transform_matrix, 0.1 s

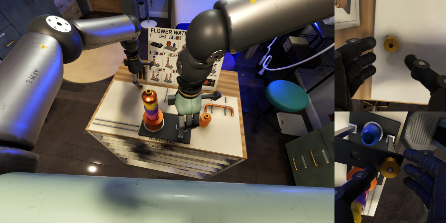R 374 -44 1080, 0 0 -100, -98 -21 0, 37, tips 0 -28 145, 23 26 147, 0 27 147, -23 26 146. L 691 190 934, 0 0 -100, -100 8 0, 40, tips 0 30 145, 23 -28 147, 0 -28 146, -23 -28 147. Base. Head 3 58. Camera 125 4 1514, 53 2 -85, 5 -100 0
right matrix: 0.214 -0.977 -0.001 0.374 -0.977 -0.214 0.001 -0.044 -0.001 0.001 -1.000 1.080; gripper: 0.037; thumb: 0.000 -0.028 0.145; index: 0.023 0.026 0.147; middle: 0.000 0.027 0.147; ring: -0.023 0.026 0.146
left matrix: -0.079 -0.997 -0.001 0.691 -0.997 0.079 -0.004 0.190 0.004 0.001 -1.000 0.934; gripper: 0.040; thumb: 0.000 0.030 0.145; index: 0.023 -0.028 0.147; middle: 0.000 -0.028 0.146; ring: -0.023 -0.028 0.147
base: 0.000 0.000 0.000
head: 0.045 1.006

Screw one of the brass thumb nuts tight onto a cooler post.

right matrix: 0.652 -0.758 0.000 0.372 -0.758 -0.652 0.000 -0.045 0.000 0.000 -1.000 1.079; index: 0.023 0.027 0.146; middle: 0.000 0.027 0.146
left matrix: -0.079 -0.997 -0.001 0.692 -0.997 0.079 -0.003 0.190 0.003 0.001 -1.000 0.934; middle: 0.000 -0.028 0.147
